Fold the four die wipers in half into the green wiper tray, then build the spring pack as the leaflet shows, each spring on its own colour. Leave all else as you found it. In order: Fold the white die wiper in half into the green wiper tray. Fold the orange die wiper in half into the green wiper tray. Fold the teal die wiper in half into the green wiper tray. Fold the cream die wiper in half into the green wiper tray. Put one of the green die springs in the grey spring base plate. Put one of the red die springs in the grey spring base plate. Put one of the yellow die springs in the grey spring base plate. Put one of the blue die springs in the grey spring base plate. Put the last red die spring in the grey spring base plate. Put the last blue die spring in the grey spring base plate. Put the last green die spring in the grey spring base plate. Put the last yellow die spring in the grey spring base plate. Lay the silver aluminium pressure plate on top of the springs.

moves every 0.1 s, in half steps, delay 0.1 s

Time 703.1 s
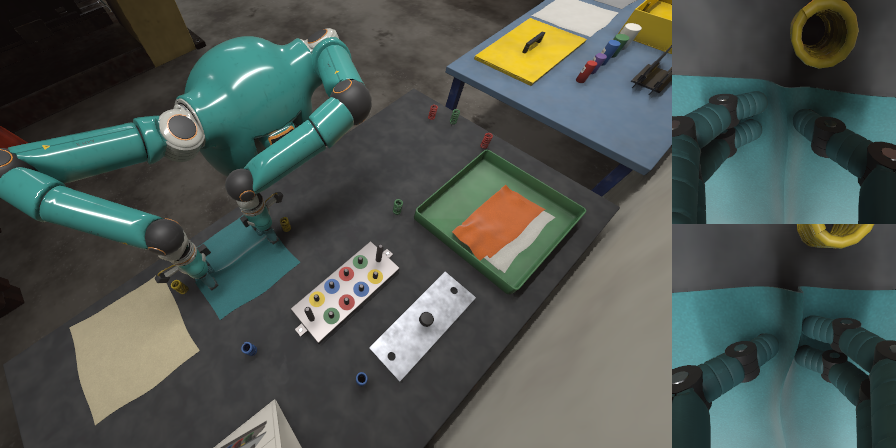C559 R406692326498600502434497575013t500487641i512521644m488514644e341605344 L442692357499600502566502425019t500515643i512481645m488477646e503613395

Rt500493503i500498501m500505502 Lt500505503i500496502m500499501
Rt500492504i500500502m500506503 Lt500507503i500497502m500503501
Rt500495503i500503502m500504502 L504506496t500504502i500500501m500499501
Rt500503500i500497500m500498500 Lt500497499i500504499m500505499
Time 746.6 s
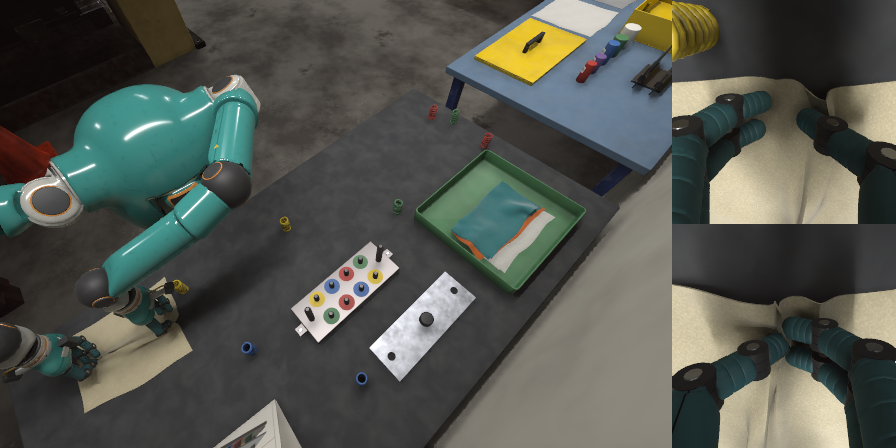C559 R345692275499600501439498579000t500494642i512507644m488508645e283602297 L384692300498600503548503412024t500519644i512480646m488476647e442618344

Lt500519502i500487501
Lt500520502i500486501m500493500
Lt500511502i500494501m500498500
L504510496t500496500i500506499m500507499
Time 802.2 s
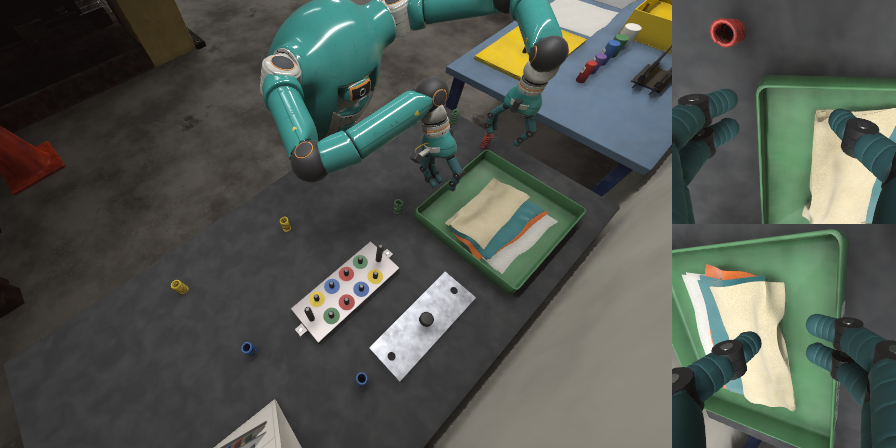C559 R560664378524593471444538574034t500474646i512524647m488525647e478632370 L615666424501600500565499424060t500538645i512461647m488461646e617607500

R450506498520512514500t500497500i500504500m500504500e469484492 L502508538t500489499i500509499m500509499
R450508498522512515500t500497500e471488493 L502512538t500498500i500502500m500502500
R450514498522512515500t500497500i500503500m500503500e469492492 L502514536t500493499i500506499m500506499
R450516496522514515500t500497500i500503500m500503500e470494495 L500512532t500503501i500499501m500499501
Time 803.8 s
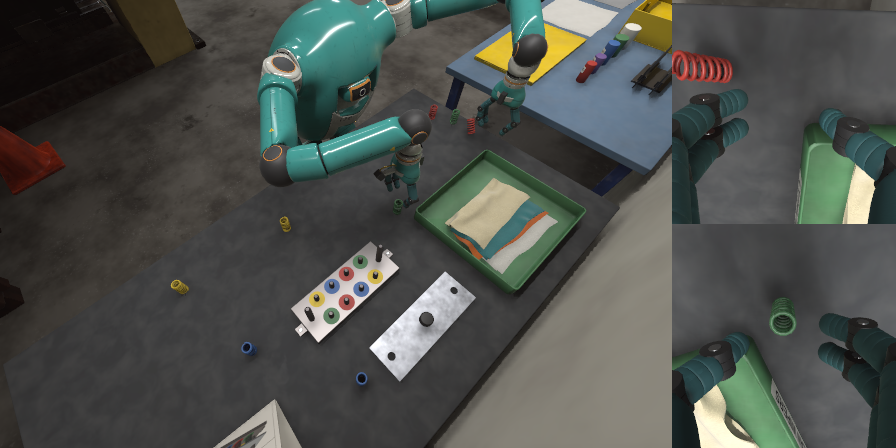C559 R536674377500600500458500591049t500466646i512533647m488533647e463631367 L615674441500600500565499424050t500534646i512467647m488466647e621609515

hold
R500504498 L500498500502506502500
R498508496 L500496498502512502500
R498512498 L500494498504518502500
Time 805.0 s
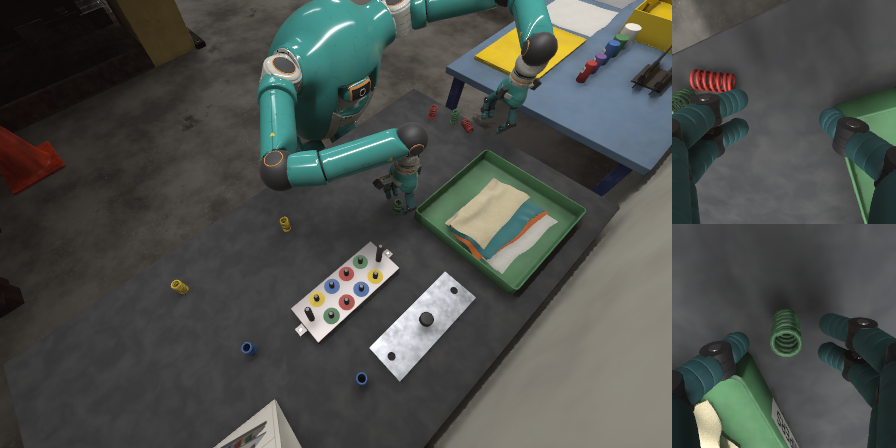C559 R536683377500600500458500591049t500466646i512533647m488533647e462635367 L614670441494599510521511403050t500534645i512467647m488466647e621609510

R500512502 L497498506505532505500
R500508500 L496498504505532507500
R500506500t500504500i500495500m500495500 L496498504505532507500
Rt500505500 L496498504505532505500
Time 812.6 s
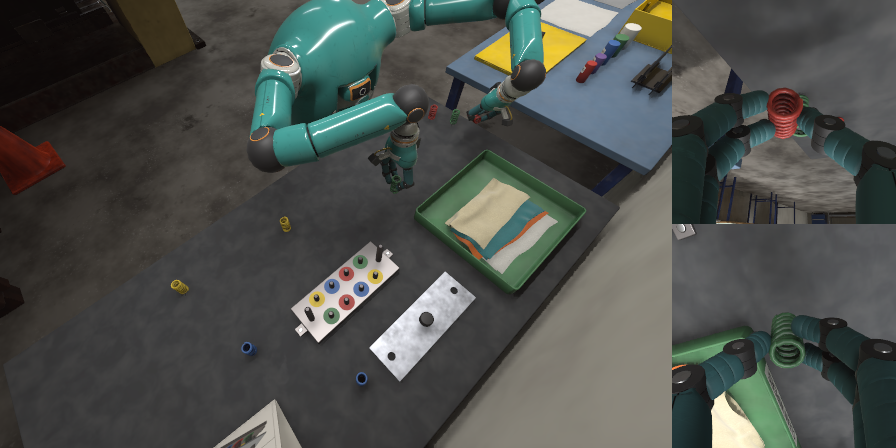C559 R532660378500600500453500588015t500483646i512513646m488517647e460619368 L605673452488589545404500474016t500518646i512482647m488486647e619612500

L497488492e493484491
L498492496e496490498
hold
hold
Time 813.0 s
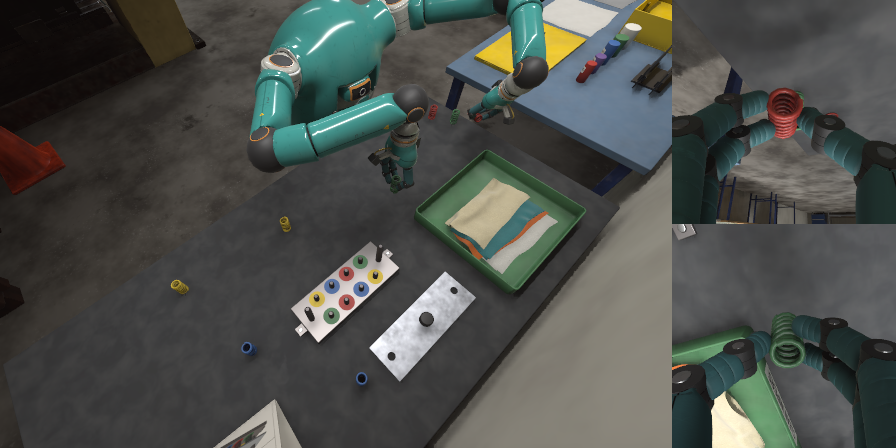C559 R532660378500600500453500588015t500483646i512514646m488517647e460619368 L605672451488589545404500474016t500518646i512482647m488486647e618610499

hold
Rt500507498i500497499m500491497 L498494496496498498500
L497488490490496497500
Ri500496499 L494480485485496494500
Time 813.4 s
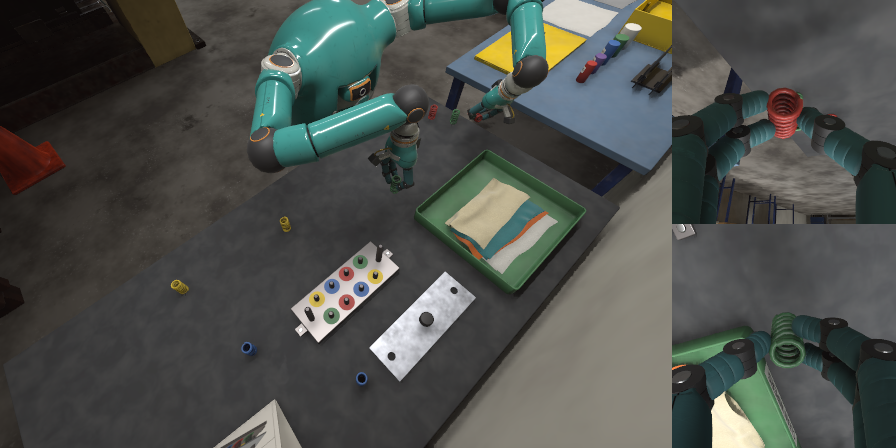C559 R532660378500600500453500588015t500483646i512514646m488517647e460619368 L605671450488590542404500472016t500518646i512482647m488486647e618609500

L490476481479494493500
L489472477475492493500
Rt500508497 L489472475473490491500
L487472470473490491500
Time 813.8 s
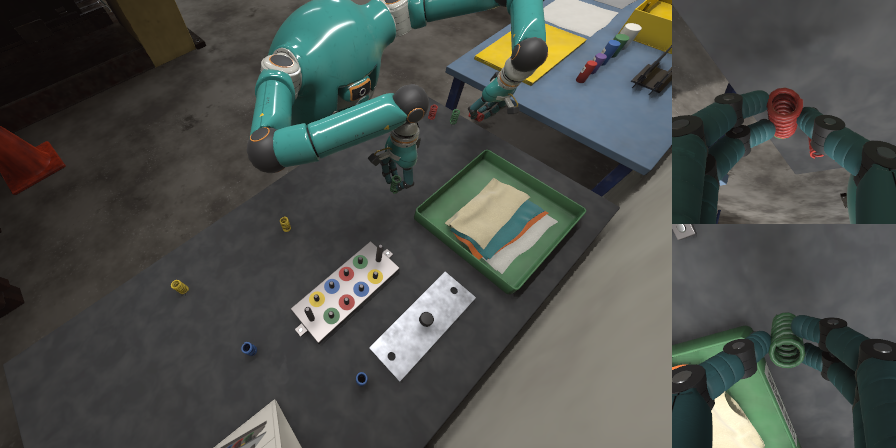C559 R532660378500600500453500588015t500483646i512513646m488517647e460619368 L602665445492597524406501467016t500518646i512482647m488486647e618605504

L488474468473492491500
Rm500490496 L488478466473492491500
L486482466473490489500
Rt500509497 L486488466473490487500
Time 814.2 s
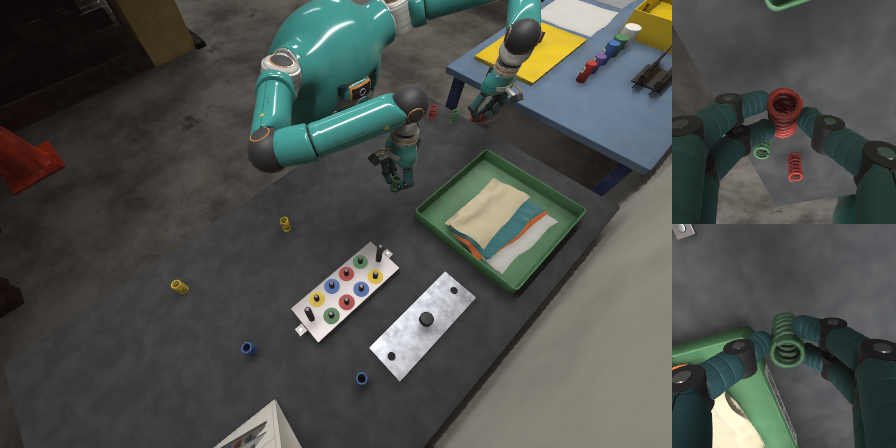C559 R532660378500600500453500588015t500483646i512513646m488516647e460619368 L600660437499600504408501460016t500518646i512482647m488486647e618602507

Ri500496499 L484490466473492487500
L484490466474492485500e494484501
L484492464476492485500
L482494464476492485500
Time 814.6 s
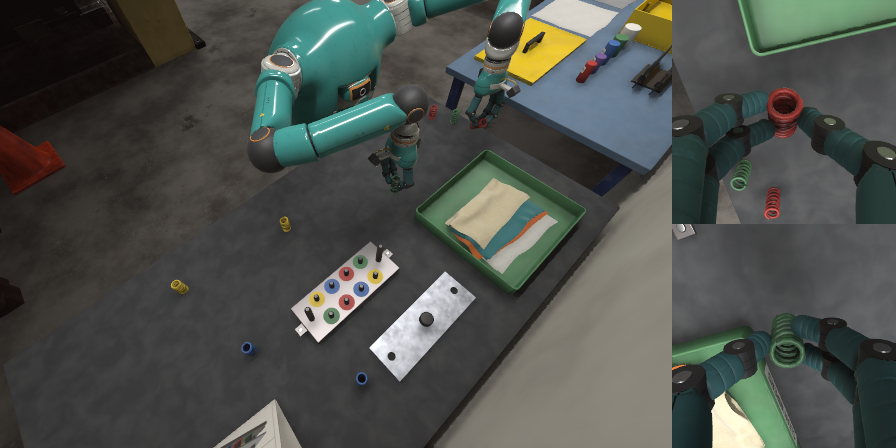C559 R532660378500600500453500588015t500483646i512513646m488516647e460619368 L597658429511598485411503454016t500518646i512482647m488486647e617600508

L482496462474490485500
L482496462474490485500
L482494464476492485500
L482494464476492485500
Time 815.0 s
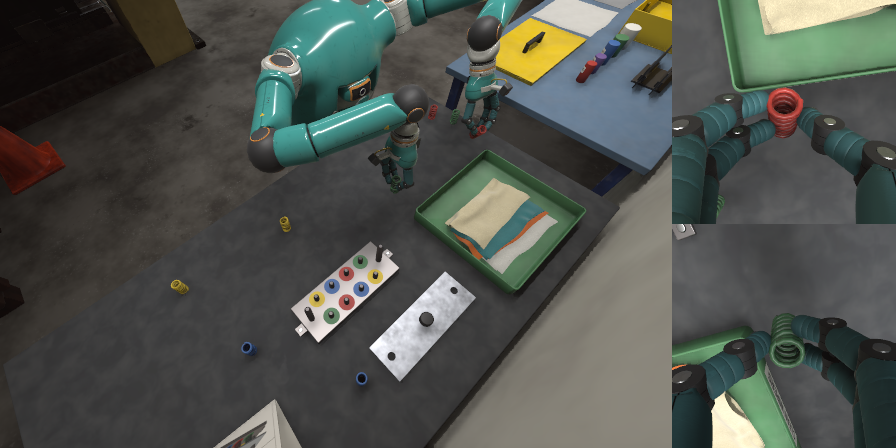C559 R532660378500600500453500588015t500483646i512513646m488516647e460619368 L593657420524592467415503448016t500518646i512482647m488486647e615598504

L482496462476492485500
L481498459476492483500
L481498457474492483500
L481500457474492485500e481498457
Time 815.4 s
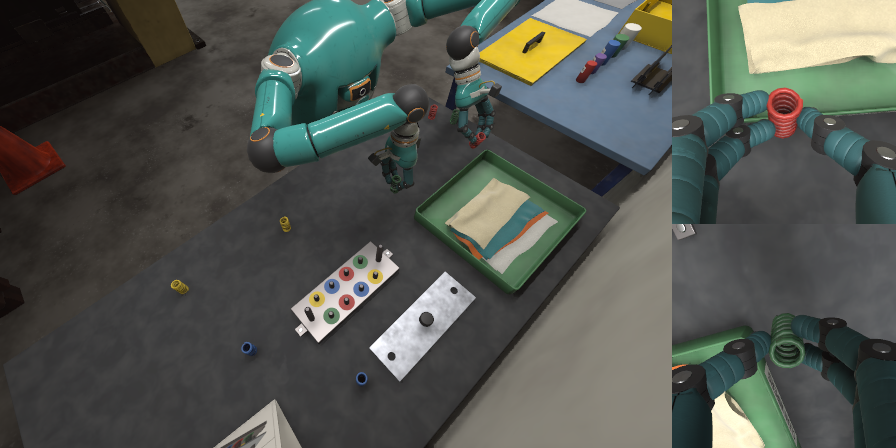C559 R532660378500600500453500588015t500483646i512513646m488516647e460619368 L589656410537580453419503442016t500518646i512482647m488486647e613598497

L481500459476492485500
L481500459477492487500
L484502464479492488500
L489500471483494490500
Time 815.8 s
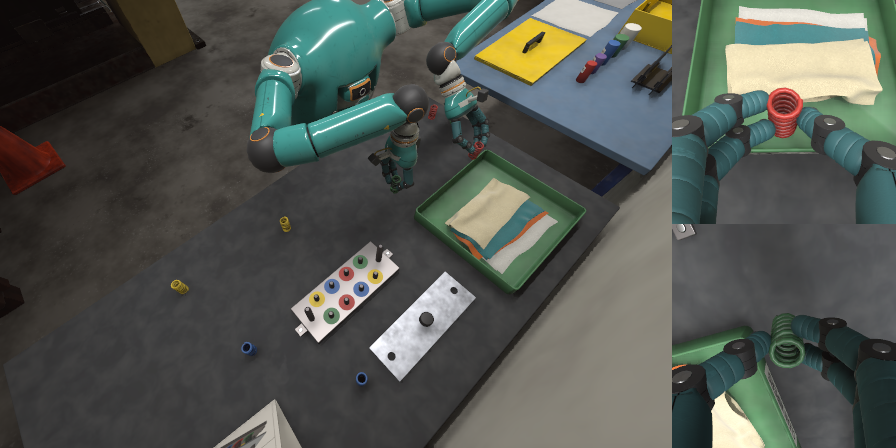C559 R532660378500600500453500588015t500483646i512513646m488516647e460619368 L585656401549565442423500436016t500518646i512482647m488486647e609599487

L492498479489496493500
L495498489
L498500496498500498500
L500500500
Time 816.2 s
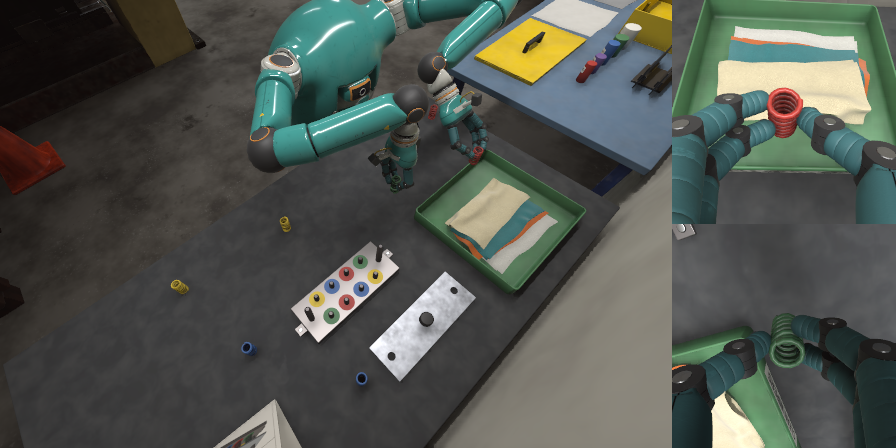C559 R532660378500600500453500588015t500483646i512513646m488516647e460619368 L585656398551562440424500435016t500518646i512482647m488486647e607600484

hold
hold
B500499500
B500496500
B500492500
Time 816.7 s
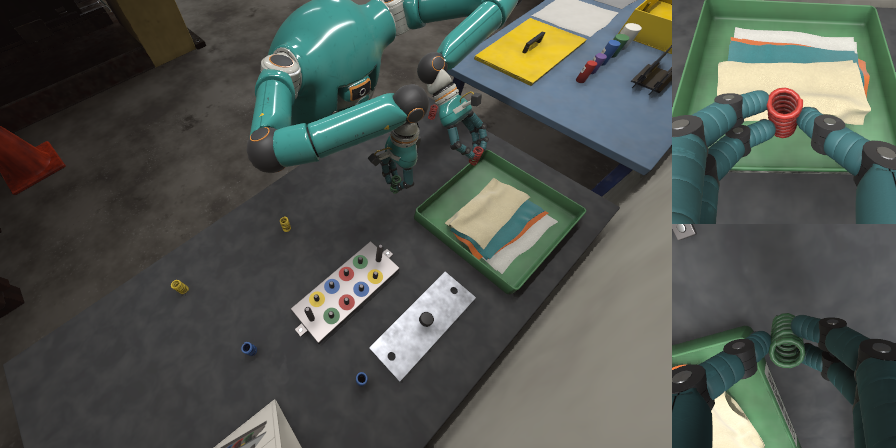C559 R531660377500600500453500588015t500483646i512513646m488516647e459619368 L584656398551562440424500435016t500518646i512482647m488486647e606600483

B500489500
B500487500
B500484500
B500481500
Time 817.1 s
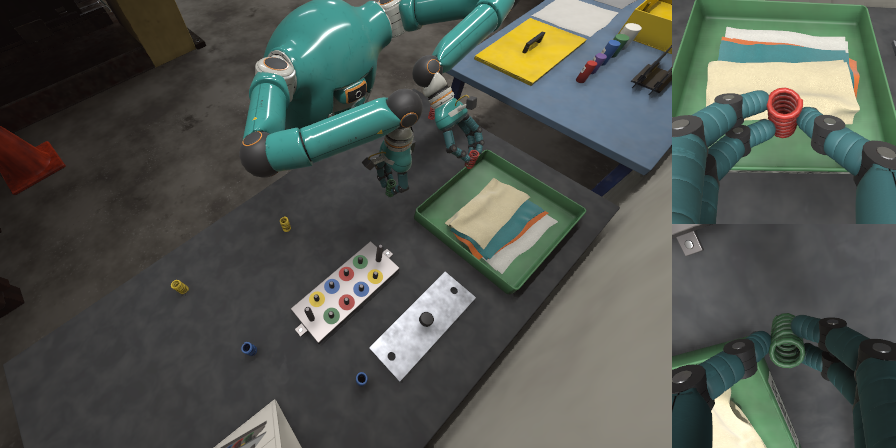C559 R526660373500600500453500588015t500483646i512513646m488516647e455619364 L579656394551562440424500435016t500518646i512482647m488486647e602600480

B500478499
B500475499
B500473500
B500472500
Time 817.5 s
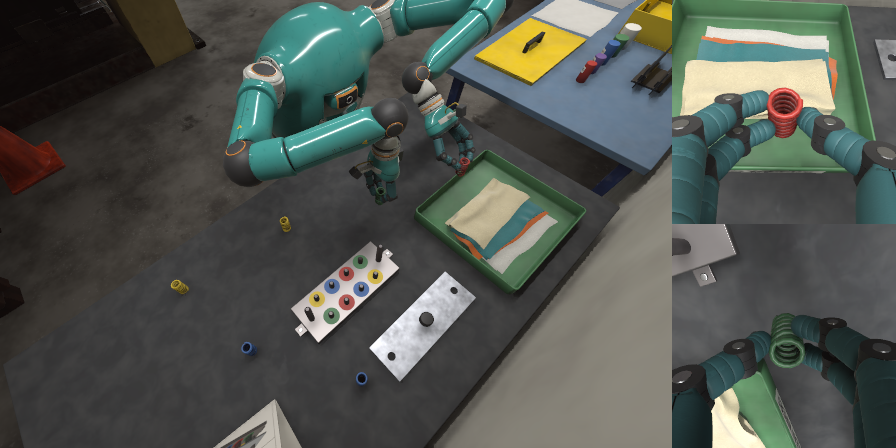C559 R518660367500600500453500588015t500483646i512513646m488516647e447619357 L572656387551562440424500435016t500518646i512482647m488486647e594600472

Lt500492497m500503499 B500470499
B500468499
B500465500
B500464500
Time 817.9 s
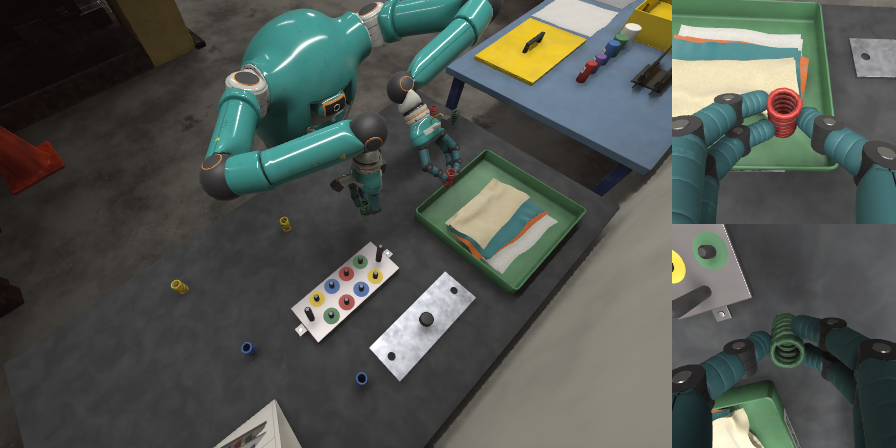C559 R506660356500600500453500588015t500483646i512513646m488516647e436619348 L559656377551562440424500435016t500517646i512482647m488486647e583600463

B500463499
B500463499
B500462500
B500461500
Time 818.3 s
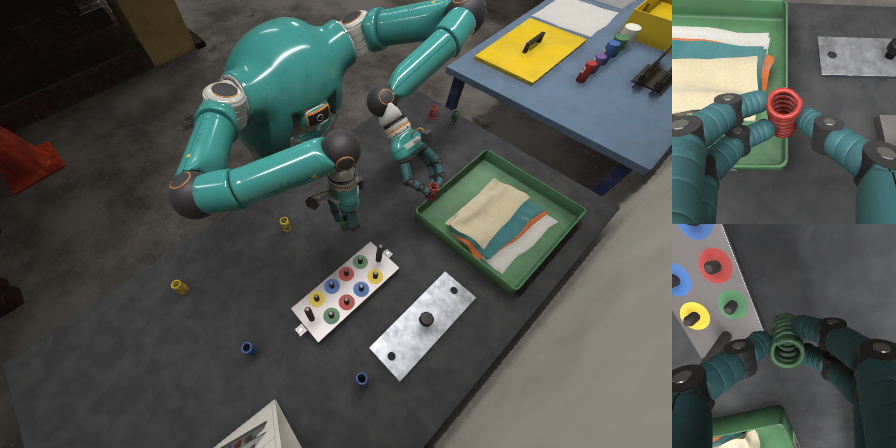C559 R495660346500600500453500588015t500483646i512513646m488516647e423619337 L548656367551562440424500436016t500517645i512482647m488486647e571600452

B500461499
B500461499
B500462500
B500462500
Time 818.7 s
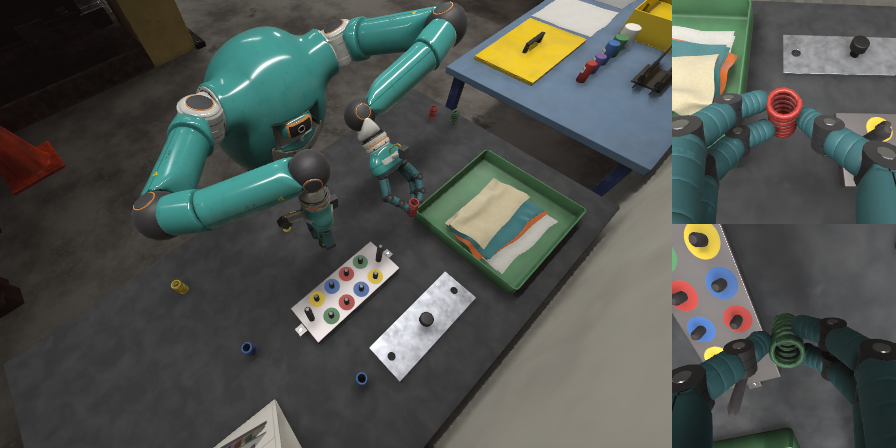C559 R481660335500600500453500588015t500483646i512513646m488516647e410619326 L535656355551562440423500436016t500517645i512482647m488486647e557600441

B500463499
B501463499
B501465500
B500466500
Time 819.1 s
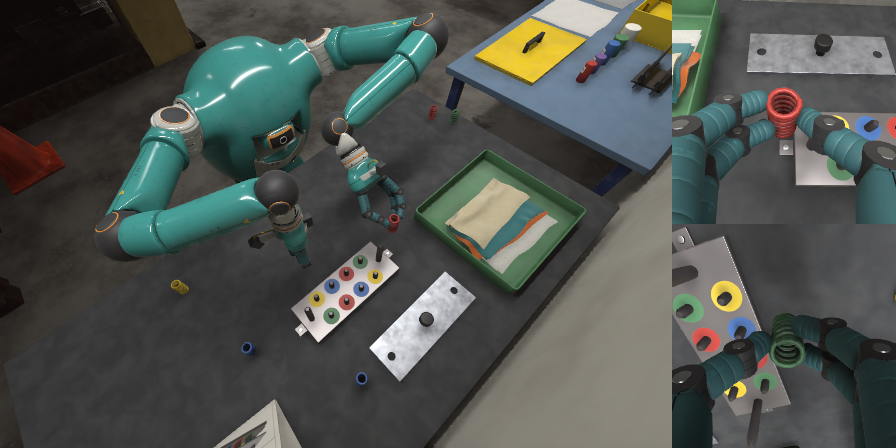C559 R469660324500600500453500588015t500483646i512513646m488516647e397619315 L522656345551562440423500436016t500517645i512482647m488486647e545600430

B500468499
B500470499
B500472500
B500475500
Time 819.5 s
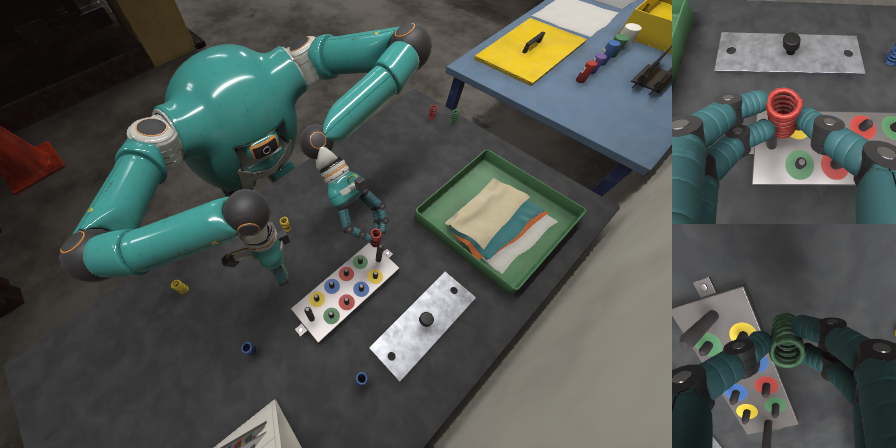C559 R458660315500600500454500589015t500483646i512513646m488516647e387619307 L511656335550562440423500436016t500517645i512482647m488486647e535600421

B500477500
B500479499
B500482500
B500485500
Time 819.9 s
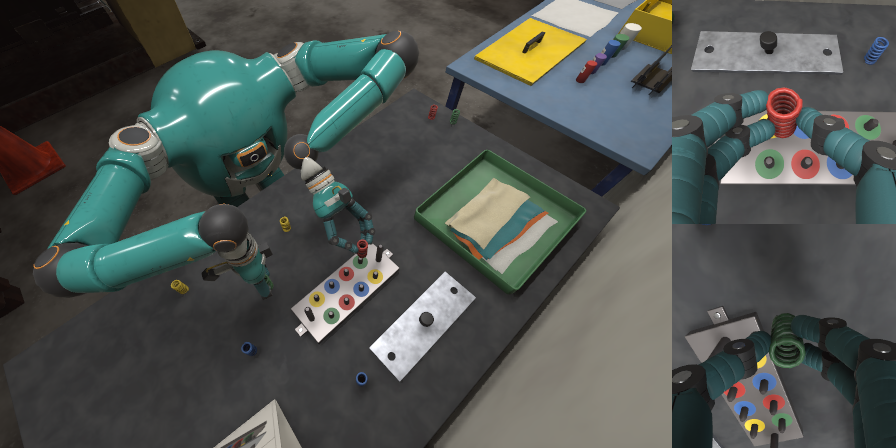C559 R451660309500600500454500589015t500483646i512513646m488516647e380619301 L504656329550562440423500436016t500517645i512482647m488486647e528600415

B500488500
B500490500
B500493500
hold
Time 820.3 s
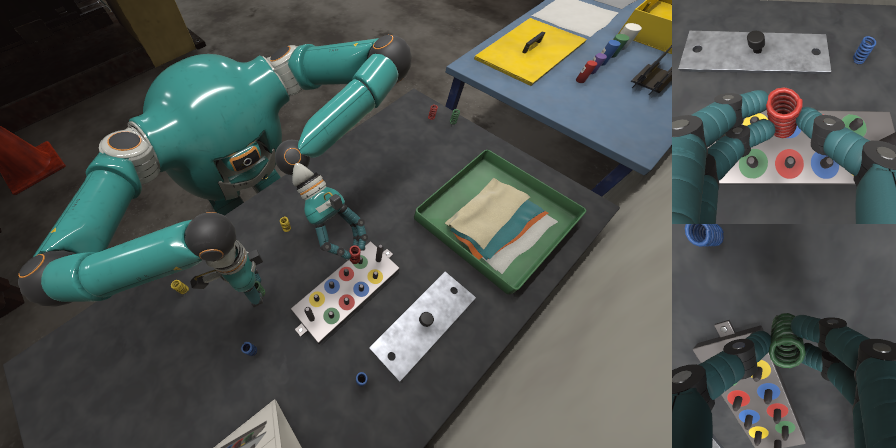C559 R448660307500600500454500589015t500483646i512513646m488516647e376619298 L501656327550562440423500436016t500517645i512482647m488486647e524600412

hold
hold
hold
hold
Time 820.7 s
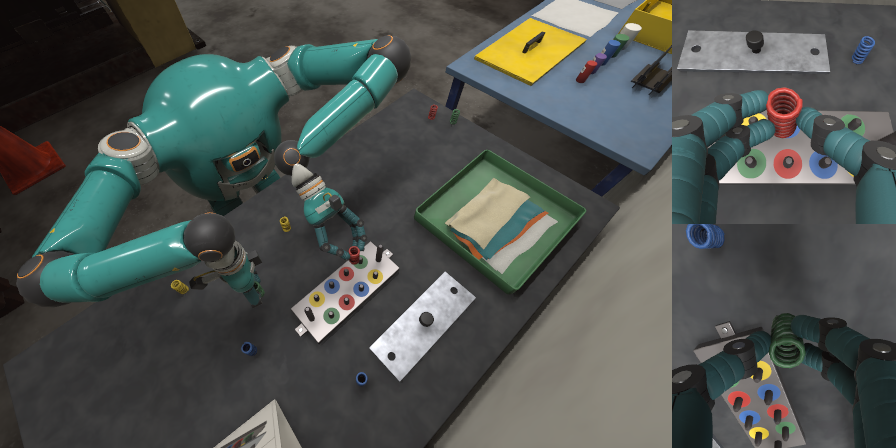C559 R448660307500600500454500589015t500483646i512513646m488516647e376619298 L501656327550562440423500436016t500517645i512482647m488486647e524600412

L497502492
L494506483
L491512475
L490516467
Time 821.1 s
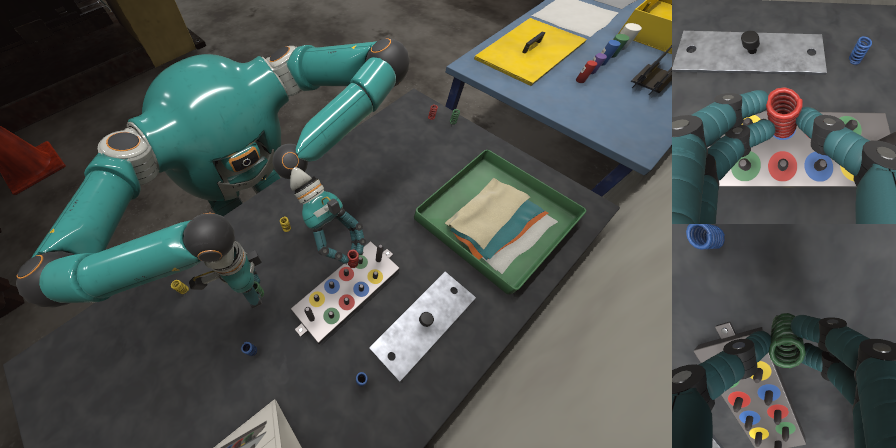C559 R448660307500600500454500589015t500483646i512513646m488516647e376619298 L500658322550562440423500436016t500517645i512482647m488486647e523601409

L488520462
L488524462
L488528466500498500500
L489530471
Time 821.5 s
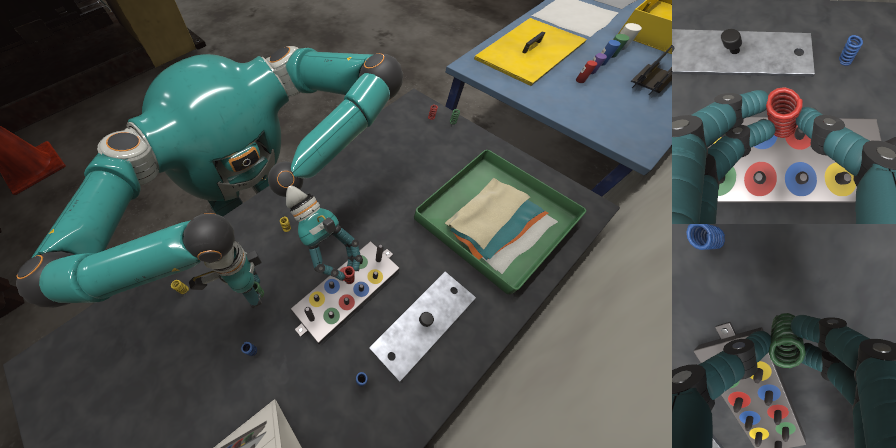C559 R448660307500600500454500589015t500483646i512513646m488516647e376619298 L498662315551562440424500435016t500517645i512482647m488486647e519605401

L493532477
L494532481
L496534485
L497534490
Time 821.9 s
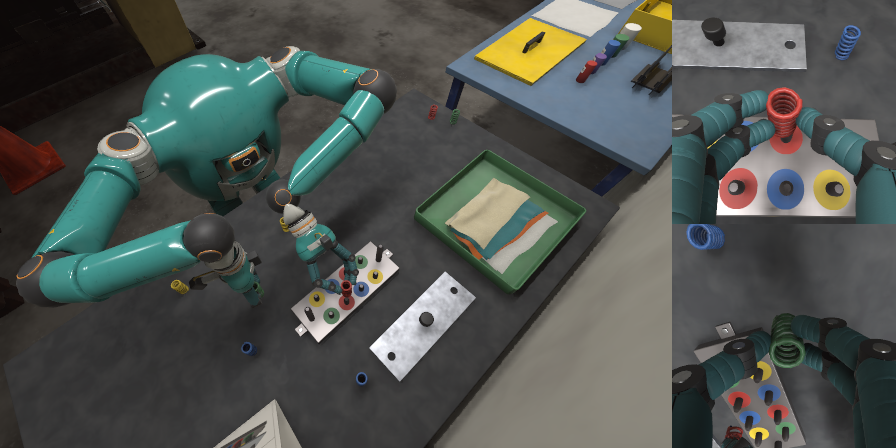C559 R448660307500600500454500589015t500483646i512513646m488516647e376619298 L496670311551562441424500435016t500517645i512482647m488486647e516611397

L499526492
L500518496
Rm500491497 L500510498
hold
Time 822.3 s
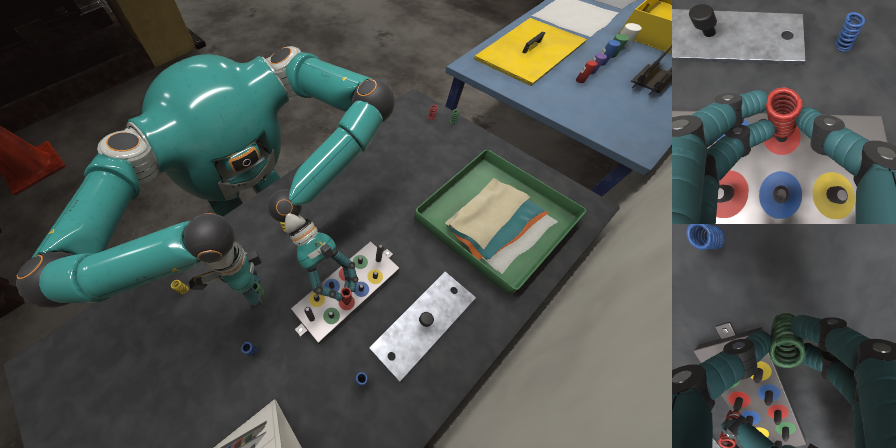C559 R448660307500600500454500589015t500483646i512513646m488516647e376619298 L496674310551562440424500435016t500517645i512482647m488486647e516613395

hold
L500502502502500502500
L500504502504500504500
L500506502e498494500
L500508500
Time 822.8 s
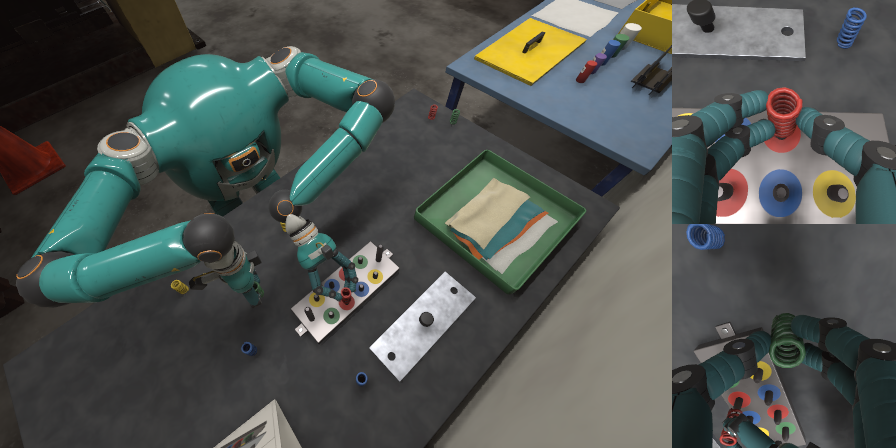C559 R448660307500600500454500589015t500483646i512513646m488516647e376619298 L496675310550564441424500435016t500517645i512482647m488486647e516613396

L500512500
L500516500
L500518500
L500516500
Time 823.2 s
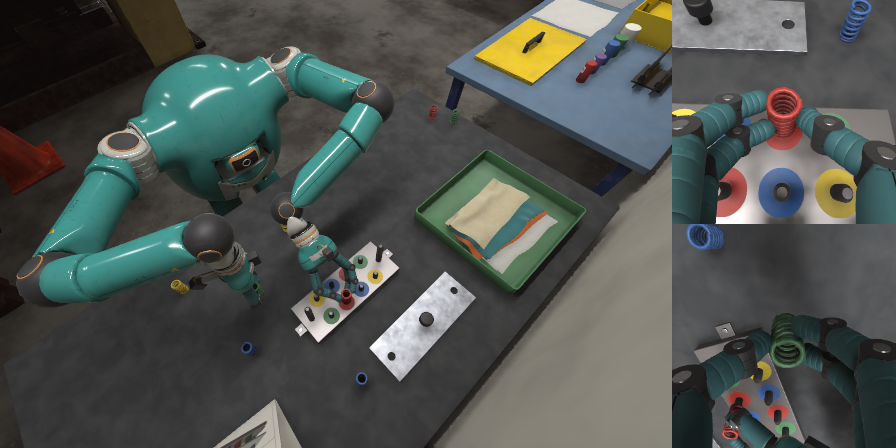C559 R448660307500600500454500589015t500483646i512513646m488516647e376619298 L496678310550564441424500435016t500517645i512482647m488486647e516615395

L500514502
L500510502
hold
hold
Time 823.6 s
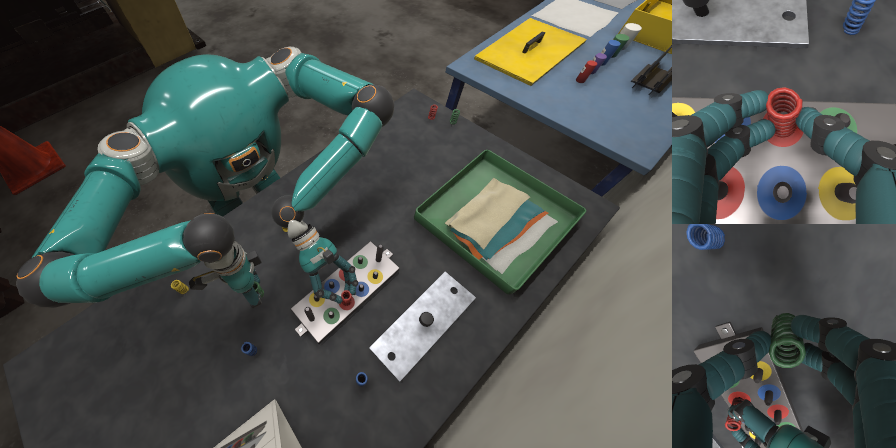C559 R448660307500600500454500589015t500483646i512513646m488516647e376619298 L496681310550564441424500435016t500517645i512482647m488486647e516616395

hold
Lt500496499i500503499m500502500
Lt500501500i500501500m500501500
Lt500502500i500499500m500498500
Lt500503500i500497500m500497500
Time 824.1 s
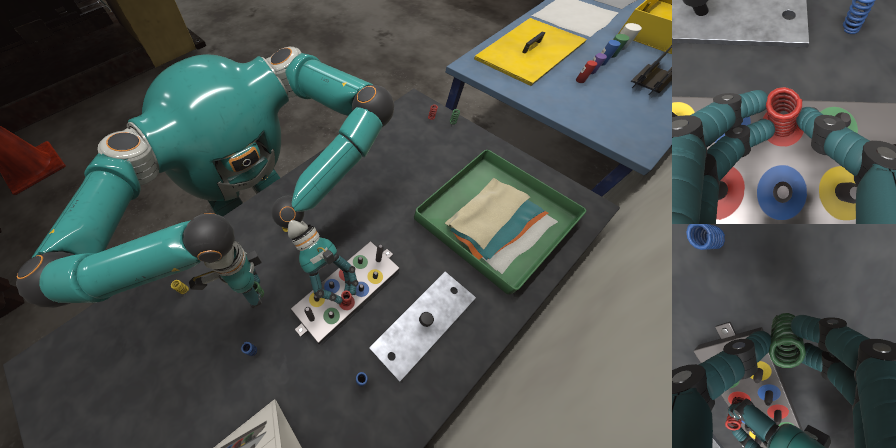C559 R448660307500600500454500589015t500483646i512513646m488516647e376619298 L496681310550564441424500435019t500519646i512481647m488485647e516616395

Lt500503500i500496500m500495500
Lt500507500i500492500m500490500
Lt500507500m500490500
Li500496499
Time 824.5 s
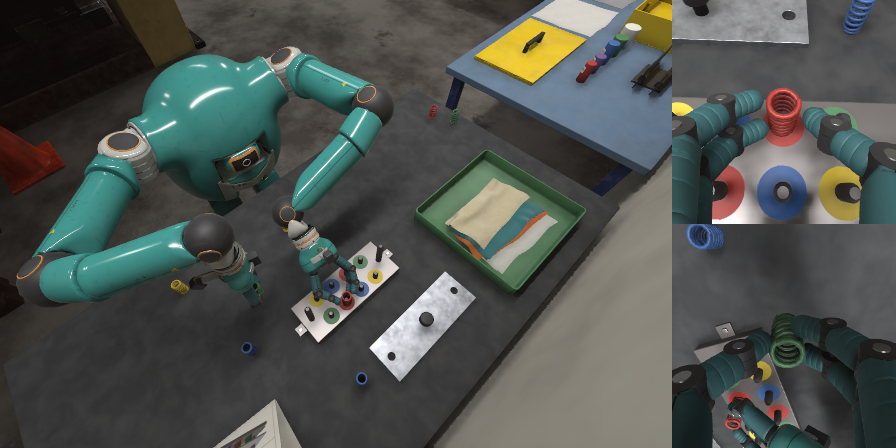C559 R448660307500600500454500589015t500483646i512513646m488516647e376619298 L496680310550564441424500435034t500526646i512474647m488476647e516616395

hold
hold
Lm500499499
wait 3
L498482500
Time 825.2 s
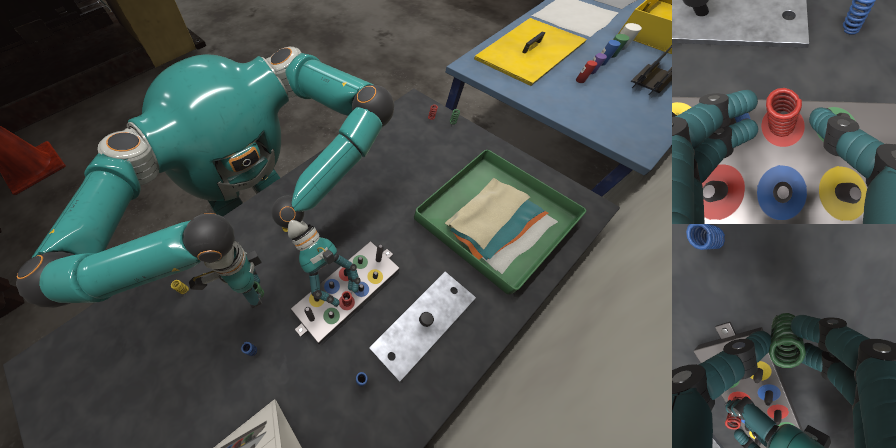C559 R448660307500600500454500589015t500483646i512513646m488516647e376619298 L496680310550564441424500435037t500527646i512474646m488473646e516616395

L498462500
L498446502
L496442504
L493448507501492508500
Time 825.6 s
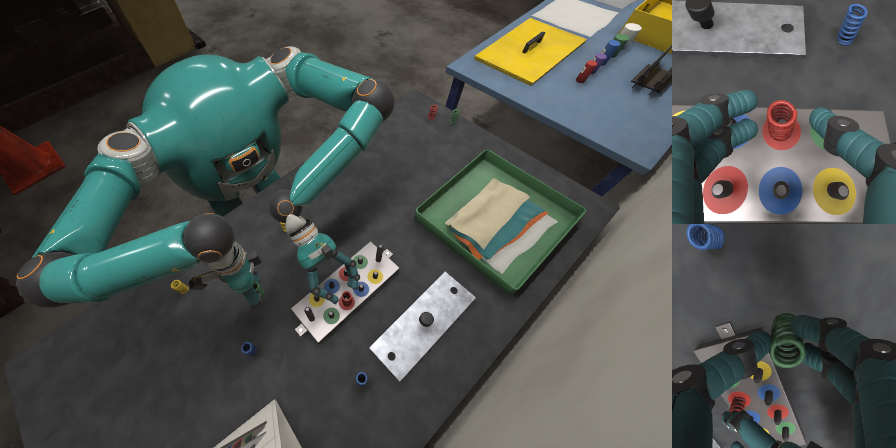C559 R448660307500600500454500589015t500483646i512513646m488516647e376619298 L496672310550564441424500435037t500527646i512473646m488473646e516610397

L492462513500486516500
L491470521498482520500
L489474529497480522500
L486476535499480522500
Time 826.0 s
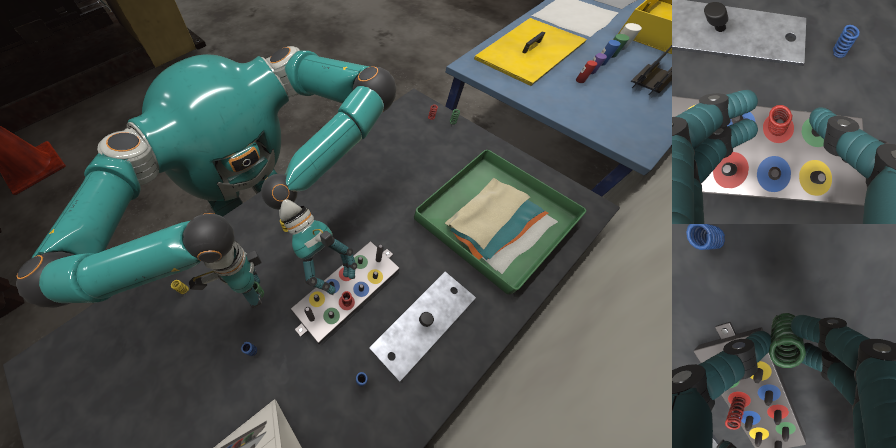C559 R448660307500600500454500589015t500483646i512513646m488516647e376619298 L494664314548569446432490428037t500527646i512473646m488473646e517607399

L485480539499480522500
L483484542499480522500e512484519
L483486542499480522500
L479490540497480522500
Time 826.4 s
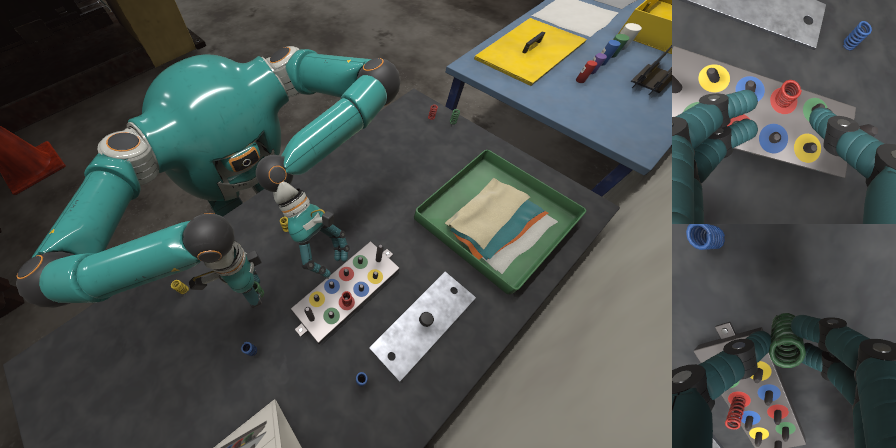C559 R448660307500600500454500589015t500483646i512513646m488516647e376619298 L490659323543577452446479418037t500527646i512473646m488473646e519604403

L479496538499478522500t500501499
L478498534502476520500
L476498529502476518500t500501500i500499500m500499500
L477496527502476516500
